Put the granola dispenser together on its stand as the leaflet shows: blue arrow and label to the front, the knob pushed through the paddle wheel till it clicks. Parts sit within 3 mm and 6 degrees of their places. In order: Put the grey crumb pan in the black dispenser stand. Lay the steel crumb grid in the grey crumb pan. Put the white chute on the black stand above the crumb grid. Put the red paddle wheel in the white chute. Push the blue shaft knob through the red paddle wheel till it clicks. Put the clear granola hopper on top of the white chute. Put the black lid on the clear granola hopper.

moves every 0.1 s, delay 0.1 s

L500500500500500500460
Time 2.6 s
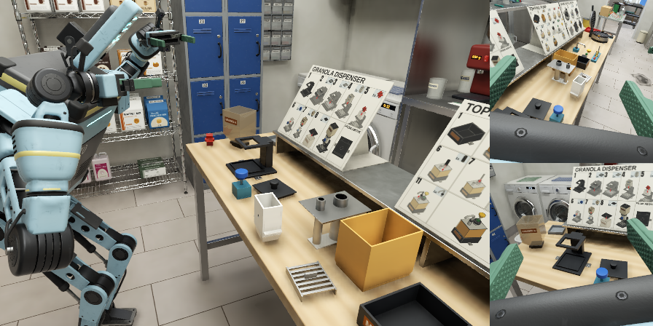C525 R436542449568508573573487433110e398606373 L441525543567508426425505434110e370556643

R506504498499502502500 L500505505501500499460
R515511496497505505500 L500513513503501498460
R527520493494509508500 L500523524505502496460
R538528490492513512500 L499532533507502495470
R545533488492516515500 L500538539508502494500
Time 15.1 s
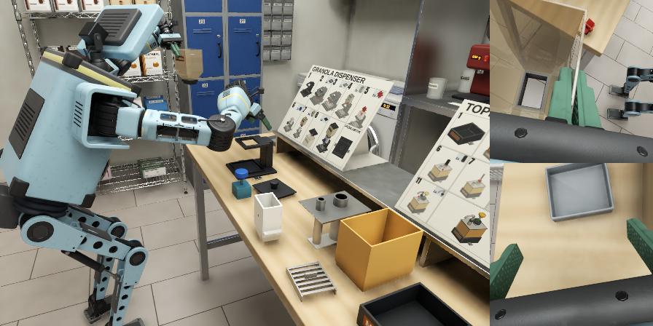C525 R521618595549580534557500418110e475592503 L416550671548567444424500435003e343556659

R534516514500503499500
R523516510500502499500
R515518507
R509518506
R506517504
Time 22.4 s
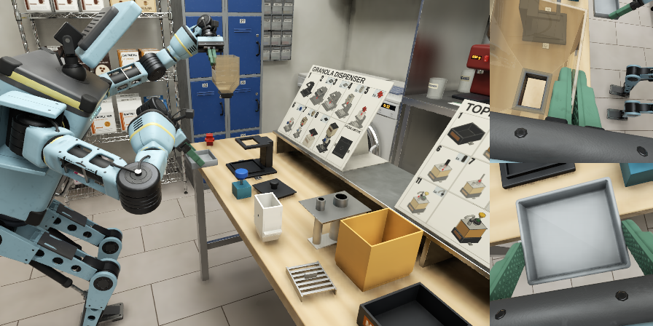C525 R457614497555580522536501407100e434596413 L465549597516568428402500479003e395556622

hold
hold
hold
hold
hold
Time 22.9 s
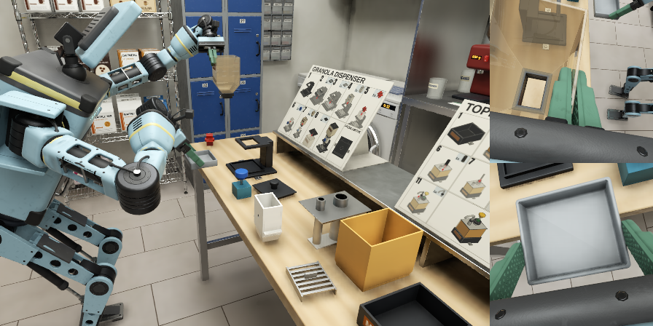C525 R457615498555580522536501407100e434596413 L465549598516567428402500479003e395556622

R501500501
R509503502
R519506505
R531510509
R540513512
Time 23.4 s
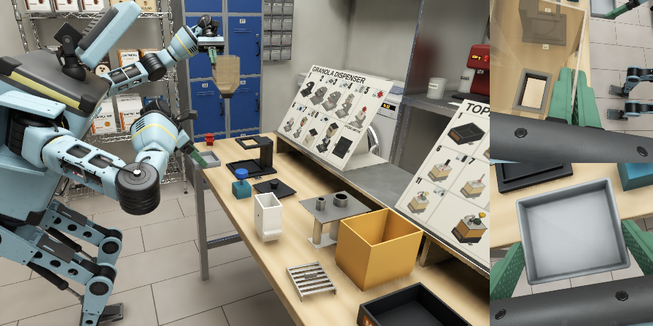C525 R463616499555581522536500407100e435597415 L465549598516567428402500479003e395556622

R542514515
R541513519500499499500
R534510525
R528508528
R524507530
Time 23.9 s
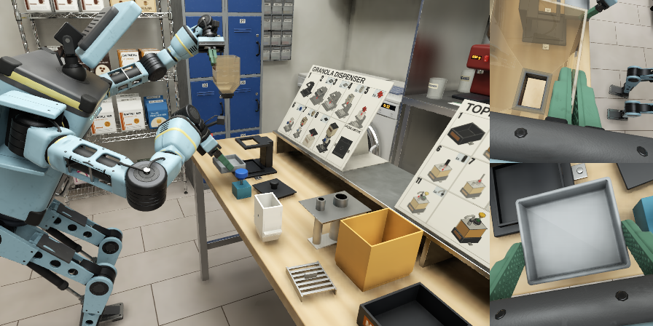C525 R483623509555581522537500407100e438599426 L465550598516567428402500479003e395556622

R522506529
R518504524
R512502518
R506501509
R502500503500500500500
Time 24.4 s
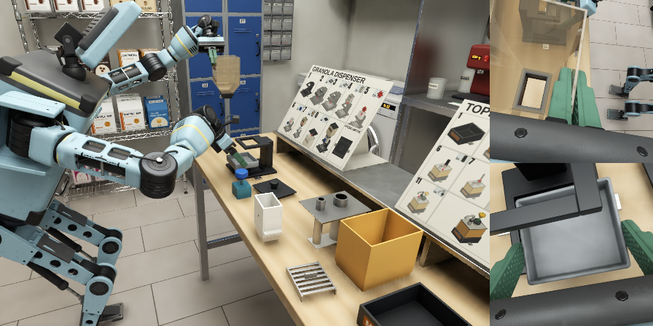C525 R493626522555580522537500407100e440599438 L465550598516567428402500479003e395556622

hold
hold
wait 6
R500500501
hold
hold
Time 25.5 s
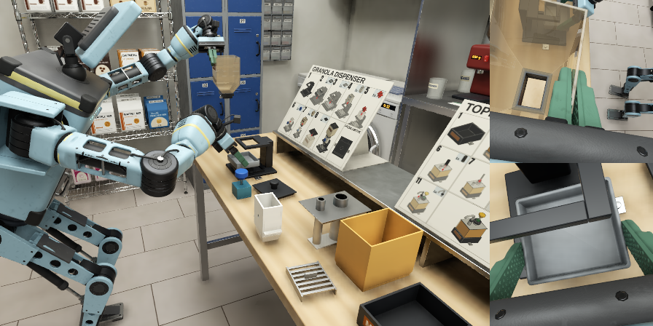C525 R493626522555581522537500407100e440599438 L465550598516567428402500479003e395556622

hold
R506504506499500497500e501497506
R511508512497501494500
R511508512497501494500
R507507509498500495500
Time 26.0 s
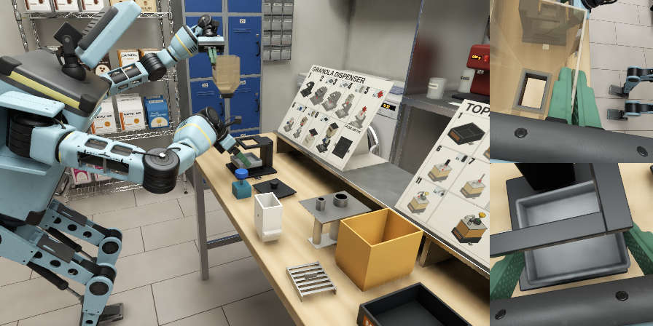C525 R497629526560578519536495407100e440598443 L465550598516567428402500479003e394556622

R503507505
R498508503
R495505502
R494502502
R496502502501500501500
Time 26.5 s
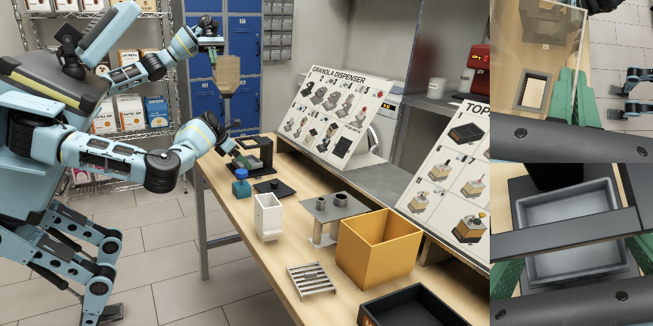C525 R496632528562576518536493407100e440600444 L465550598516567428402500479003e394556622

R498503501501500503500
R498505500502500506500
R499505500502500506500
R500505499502500505500
R501503499501500503500
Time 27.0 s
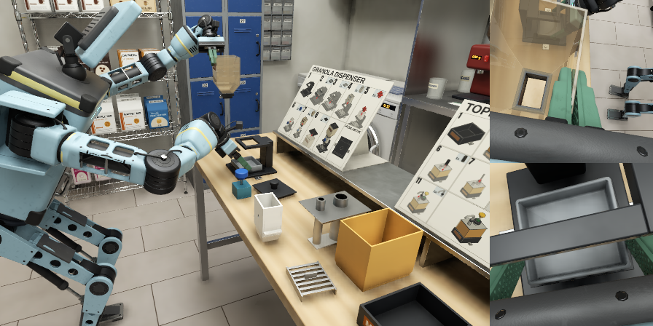C525 R496634528556580521536499407100e439600444 L465550598516567428402500479003e394556622

hold
hold
hold
R500501499500500501514
hold
hold
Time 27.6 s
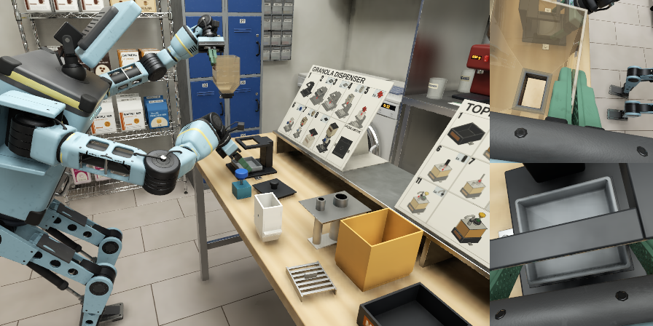C525 R496634528555581522536500407110e439601444 L465550598516567428402500479003e394556622

hold
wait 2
R492496496
R482491492
R476487490
R474486490
